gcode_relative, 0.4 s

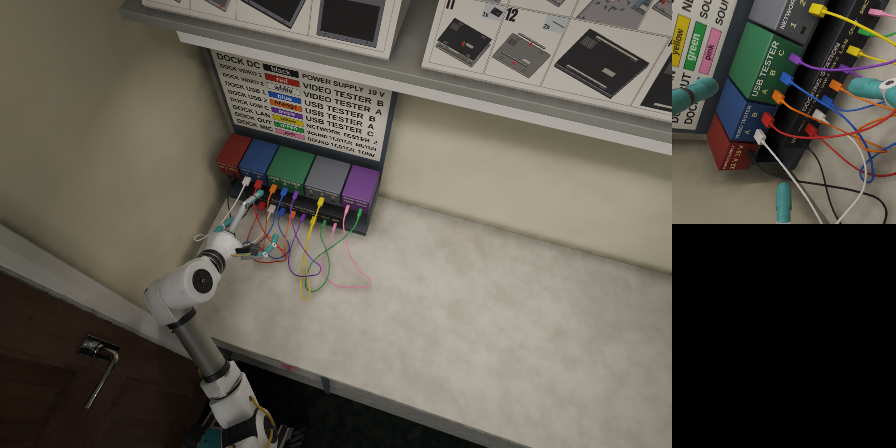R 672 31 246, 84 3 -54, -54 8 -84, 126, tips 0 -70 200, 60 35 200, -60 35 200. Base. Camera 300 -313 1097, 44 15 -88, 34 -94 1

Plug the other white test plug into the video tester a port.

G91 G1 X-26.2 Y-85.0 Z1.5 A-2.3 B1.1 C-3.5 S129.8
